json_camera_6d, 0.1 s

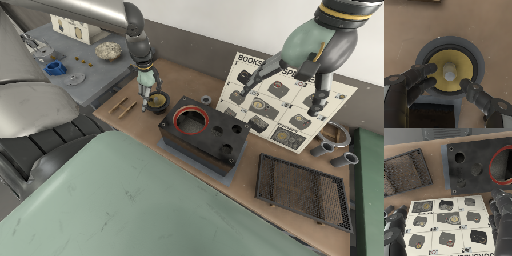R 200 -71 318, 0 53 85, -85 -44 28, 126, tips 0 -75 145, 23 74 147, 0 74 147, -23 74 147. L -178 -156 658, 0 52 85, 51 -73 45, 36, tips 0 28 145, 23 -25 146, 0 -26 146, -23 -101 131. Base. Camera 586, 0 -52 -85
{"right": {"position": [0.200, -0.071, 0.318], "rotation": [-0.523, 0.726, -0.448, -0.853, -0.444, 0.276], "gripper": 0.126, "thumb": [0.000, -0.075, 0.145], "index": [0.023, 0.074, 0.147], "middle": [0.000, 0.074, 0.147], "ring": [-0.023, 0.074, 0.147]}, "left": {"position": [-0.178, -0.156, 0.658], "rotation": [-0.861, -0.434, 0.266, 0.509, -0.734, 0.451], "gripper": 0.036, "thumb": [0.000, 0.028, 0.145], "index": [0.023, -0.025, 0.146], "middle": [0.000, -0.026, 0.146], "ring": [-0.023, -0.101, 0.131]}, "base": [0.000, 0.000, 0.000]}

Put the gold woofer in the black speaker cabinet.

{"right": {"position": [0.200, -0.071, 0.318], "rotation": [-0.523, 0.725, -0.448, -0.853, -0.444, 0.276], "gripper": 0.126, "thumb": [0.000, -0.075, 0.145], "index": [0.023, 0.074, 0.147], "middle": [0.000, 0.074, 0.147], "ring": [-0.023, 0.074, 0.147]}, "left": {"position": [-0.178, -0.155, 0.660], "rotation": [-0.862, -0.433, 0.265, 0.508, -0.736, 0.448], "gripper": 0.036, "thumb": [0.000, 0.028, 0.146], "index": [0.023, -0.026, 0.146], "middle": [0.000, -0.026, 0.147], "ring": [-0.023, -0.102, 0.130]}, "base": [0.000, 0.000, 0.000]}
